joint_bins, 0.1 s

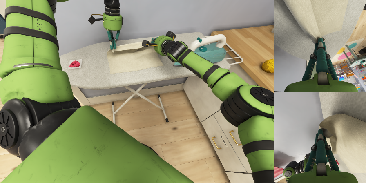R joints 81 -13 -94 50 -133 18 -67, 631 287 964, 57 74 -36, 2 -45 -89, 4. L joints -52 132 29 69 126 -89 -26, 466 441 962, -26 -1 -97, -45 -88 13, 4. Torso joints 675. Camera 108 40 1330, 45 31 -84, 56 -83 0

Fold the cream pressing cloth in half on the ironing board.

134 135 123 139 147 132 118 0 132 126 126 139 128 129 136 0 128
